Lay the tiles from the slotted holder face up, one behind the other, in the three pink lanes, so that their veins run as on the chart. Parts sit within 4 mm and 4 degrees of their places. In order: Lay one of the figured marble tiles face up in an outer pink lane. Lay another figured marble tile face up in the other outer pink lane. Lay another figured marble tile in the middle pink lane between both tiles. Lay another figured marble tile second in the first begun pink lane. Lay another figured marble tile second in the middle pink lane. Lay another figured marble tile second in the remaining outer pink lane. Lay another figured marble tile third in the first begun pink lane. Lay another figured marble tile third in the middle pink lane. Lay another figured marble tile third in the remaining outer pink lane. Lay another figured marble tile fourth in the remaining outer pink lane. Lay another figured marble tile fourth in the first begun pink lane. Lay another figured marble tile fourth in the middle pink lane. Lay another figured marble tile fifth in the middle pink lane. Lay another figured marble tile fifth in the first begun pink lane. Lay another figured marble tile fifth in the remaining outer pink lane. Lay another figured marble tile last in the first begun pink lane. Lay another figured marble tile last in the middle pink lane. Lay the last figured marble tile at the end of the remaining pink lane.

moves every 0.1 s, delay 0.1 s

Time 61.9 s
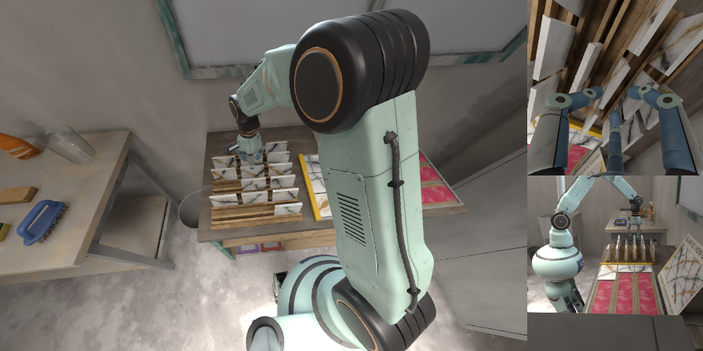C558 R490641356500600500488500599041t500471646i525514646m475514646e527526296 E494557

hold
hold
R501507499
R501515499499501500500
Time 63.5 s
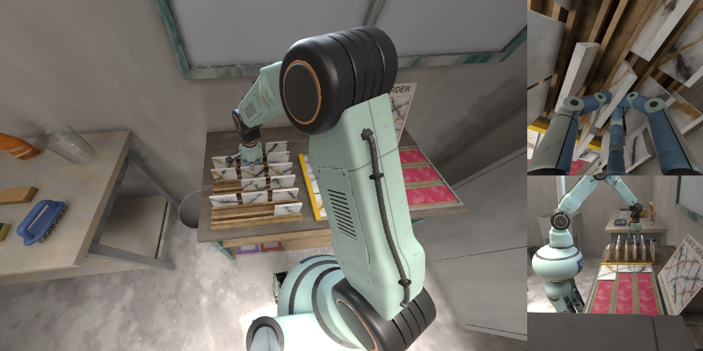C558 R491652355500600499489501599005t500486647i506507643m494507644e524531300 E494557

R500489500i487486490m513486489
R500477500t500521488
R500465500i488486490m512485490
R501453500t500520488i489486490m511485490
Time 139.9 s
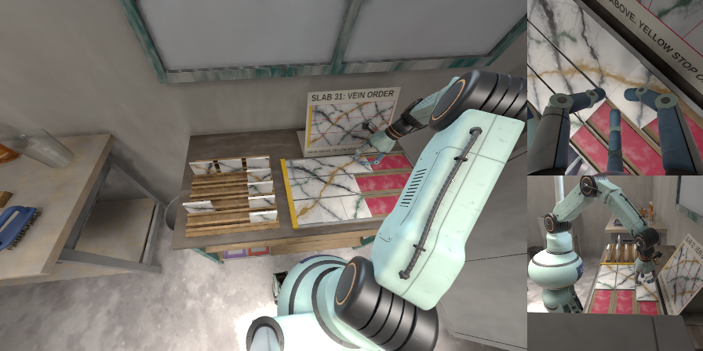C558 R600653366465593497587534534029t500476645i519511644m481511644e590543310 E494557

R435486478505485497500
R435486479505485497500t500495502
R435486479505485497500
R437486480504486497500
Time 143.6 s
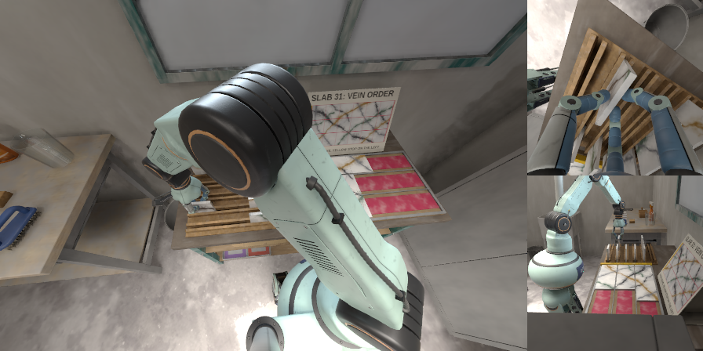C558 R442651314500600500489500599016t500485647i514508647m486508648e500533281 E494557

Rt500518488i477486483m522486483
Rt500521487i478486484m521486484
R500495500t500522486i484486487m515486487
R500489500t500523486i485485487m516485487
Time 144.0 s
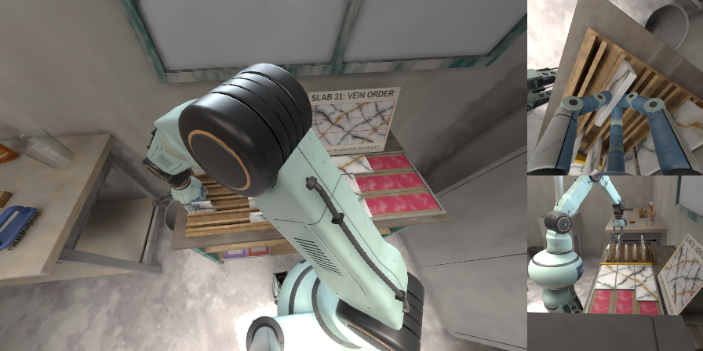C558 R442651314500600500489500599005t500486646i506506643m494506643e501532281 E494557

R500478500t500523485m516484486
R501467500i485484486m515484486
R503455500i485484487
R507450500
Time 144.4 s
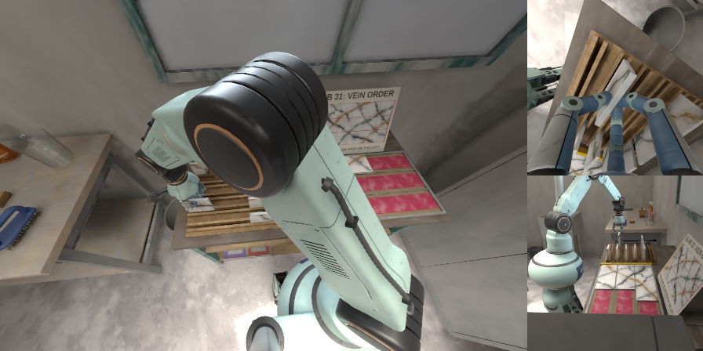C558 R443637314499600500489500599004t500486646i506506643m494506643e506527278 E494557

R518455500499500499500i486483487m514483487
R530466500498500499500
R544480501498500499500
R555490502497500499500i487483487m513483487
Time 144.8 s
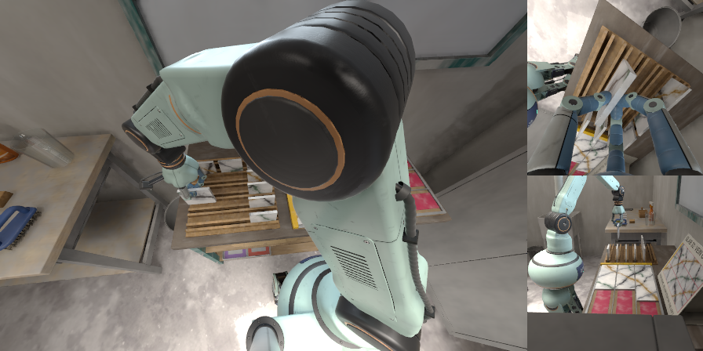C558 R452623314500600499489501599004t500486646i506506643m494506643e519517273 E494557

R562497503497500499500
R565501503497500499500i488483488m512482488
R566502502497500499500
R566503502497500499500
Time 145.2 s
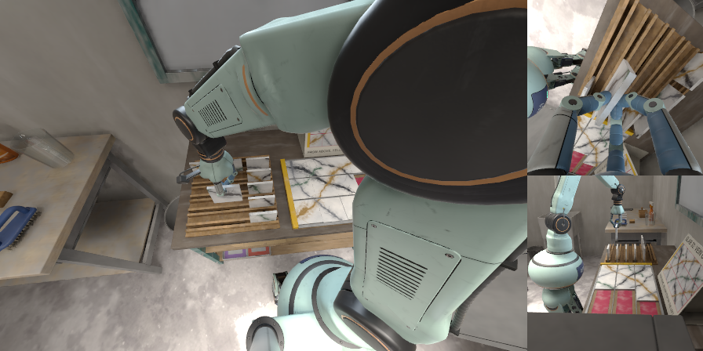C558 R479622315500600495489505599004t500485646i506505643m494505643e535510269 E494557

R565504503497500499500t500525484i489483488m511482488
R564505503498500499500
R563507502498500498500i490482489m510482489
R565508502497500498500
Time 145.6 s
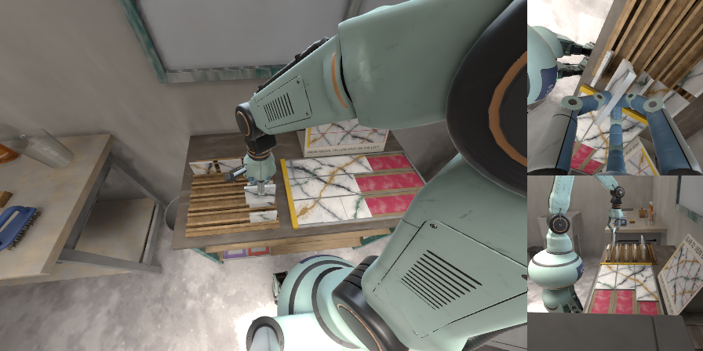C558 R511624316500600491489509599004t500485646i506505643m494505643e546507264 E494557

R565508501497500499500
R565508500497500499500t500523486i480487483m520487483
R564507500497500498500
R564507501
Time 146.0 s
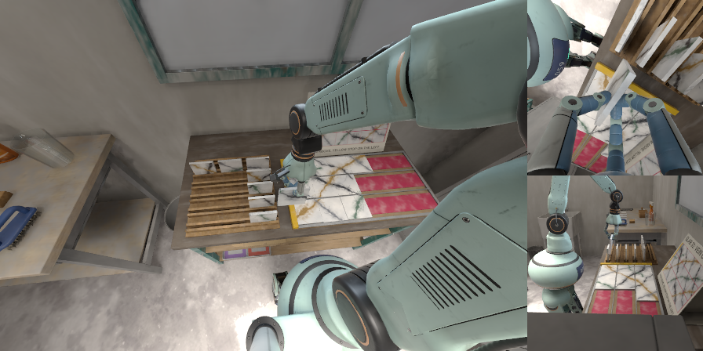C558 R536628317500599487489513598004t500486646i505506643m495506643e552506263 E494557

R564508501498500498500
R564508501497500498500
R563508502497500498500
R563508502497499498500
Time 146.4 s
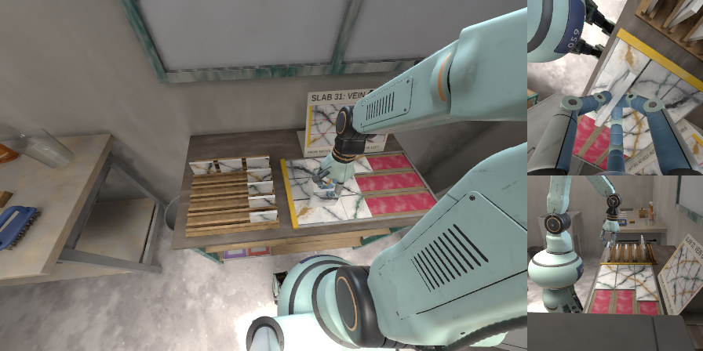C558 R567631317501598482489517598004t500486646i505506643m495506643e557508268 E494557

R564507501497499498500
R564507501497500498500
R565509502497500498500
R565510503
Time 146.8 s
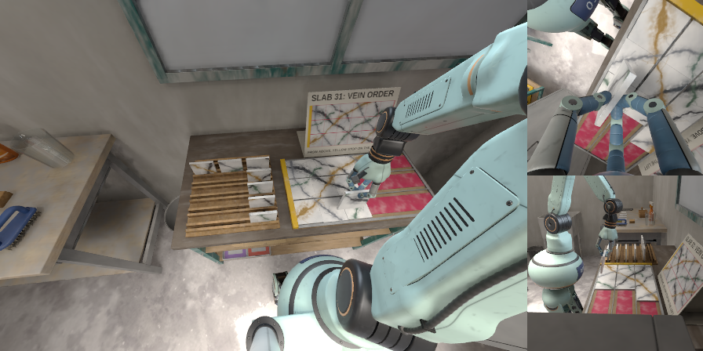C558 R591634317501598479489521597004t500486646i505506643m495506643e568511277 E494557

R563511503498500499500
R560512502497500499500
R548514501t500522487
R535515500498500498500
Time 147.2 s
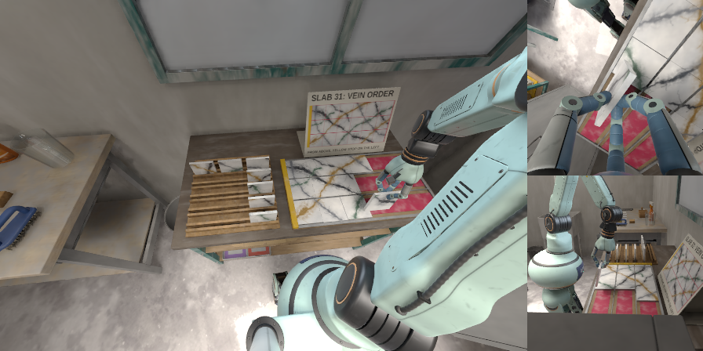C558 R619640318501597475489525596004t500486646i505506643m495506643e581518285 E494557

R520513500
R508510501i481486484
R502505500
hold
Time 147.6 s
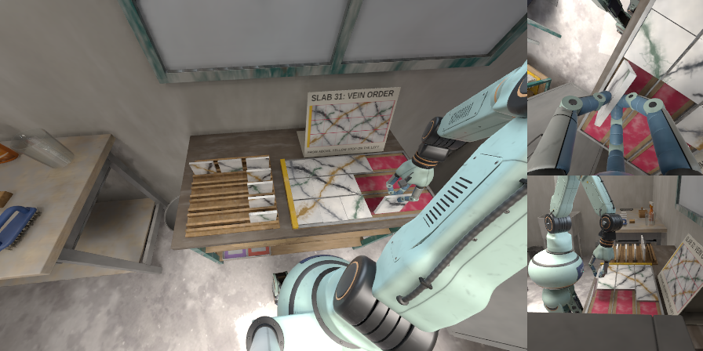C558 R624644318502597474490526596004t500486646i505506643m495506643e585521288 E494557

hold
R500505501498499500500
R500510502497500500500
R498510500498500499500
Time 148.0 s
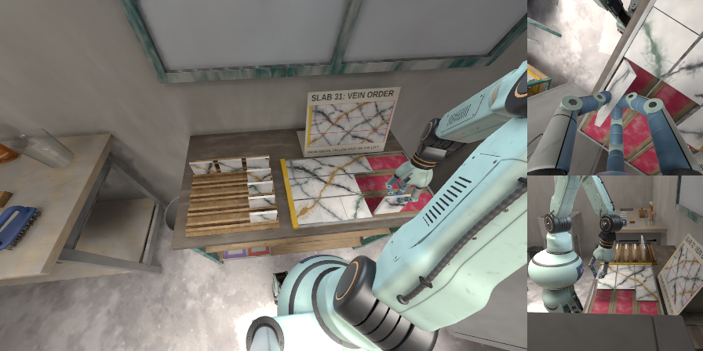C558 R625646319503596472489528595004t500486646i505506643m495506643e586523290 E494557

R495508498
R495506497500500500500
R497506498499500500500i482486484m519486484
R499505502496500500500t500512492i491492491m509492491
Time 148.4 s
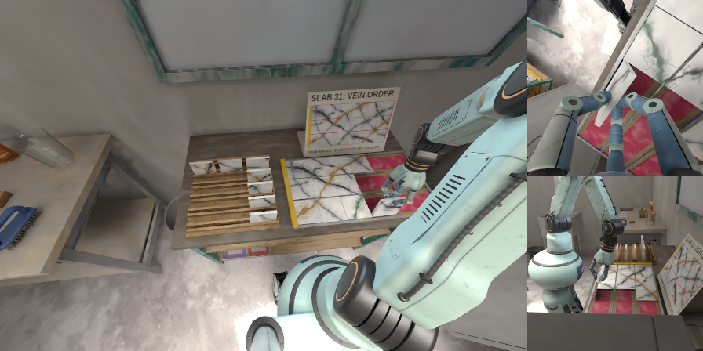C558 R623650318503596471489529595004t500486646i505506643m495506643e586524292 E494557

R499502506493500500500t500492499i511503501m489503501
R498502509489500499500t500480501i526512504m474512504
R498503511488500498500t500477502i526513505m473513505
R499504510492500499500t500482501i520511503m480511503
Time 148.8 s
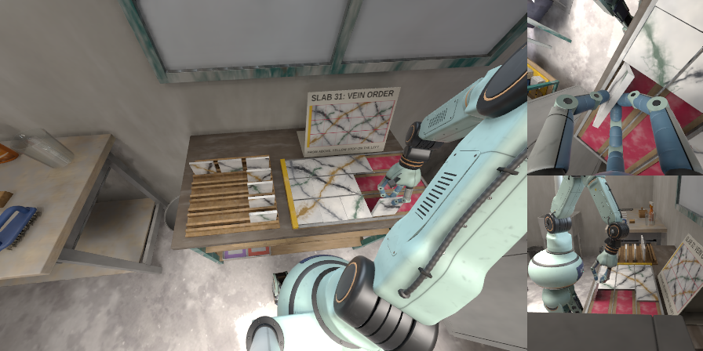C558 R622651321505590457490543590042t500469646i524515646m476514646e587530299 E494557

R500504509498500500500t500493500i510505501
R499506509i506502500m497501500
R499508510502500500500
R499512511502500500500
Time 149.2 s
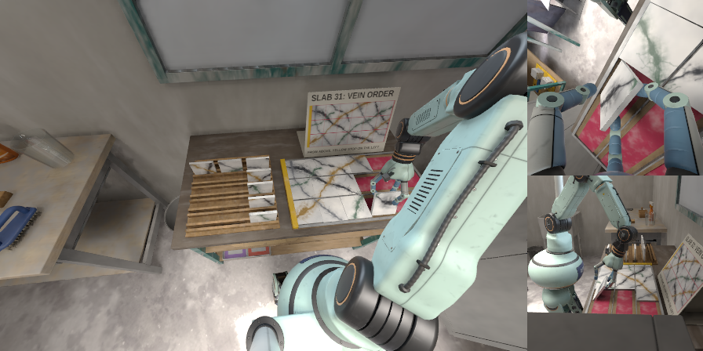C558 R622654325505590456490544589061t500462646i534520647m467519647e588534303 E494557

R499515509502500500500
R500517506i500499500
R500517504
R500515503i499498500
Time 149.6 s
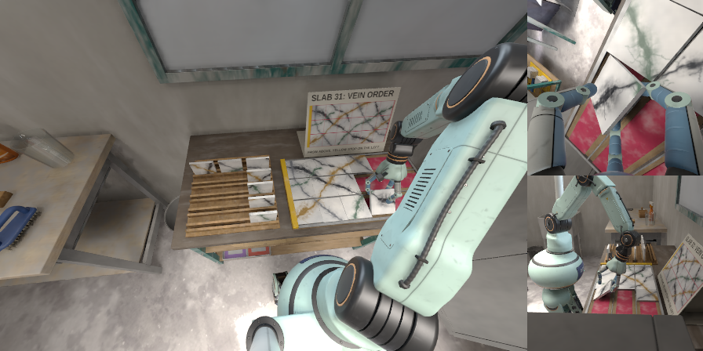C558 R622661328505590458490543590062t500462646i535520647m467519647e589538307 E494557

R499512503i498498500
R499508505
R500505507i498498500
R500502507i498498500
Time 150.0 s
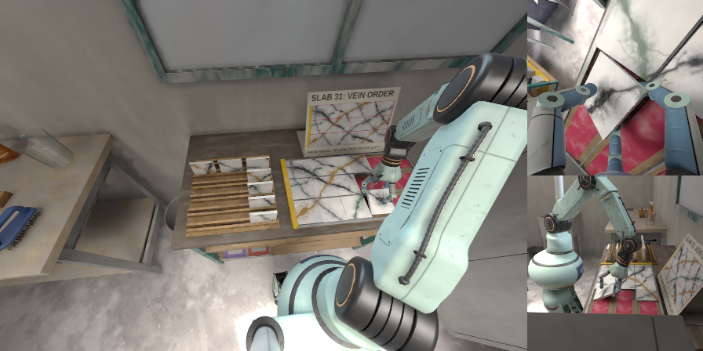C558 R622665330505591458490543590061t500462646i534519647m467519647e590542310 E494557

R499500506
R499499506
R499500506i499499500
R500500506
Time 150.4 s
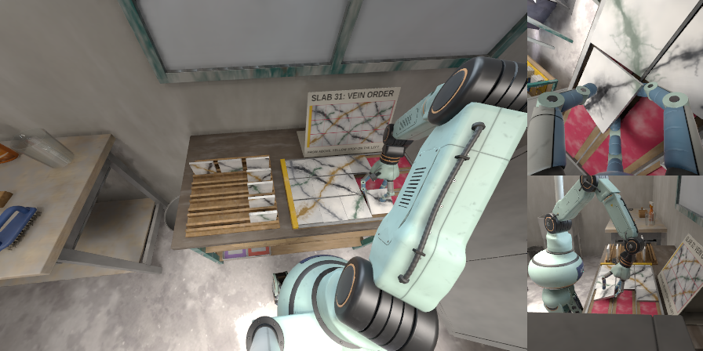C558 R621665333505591458490542590060t500462646i533519647m467519647e589543311 E494557

R500500505
R500499501
R501499496
R501500494
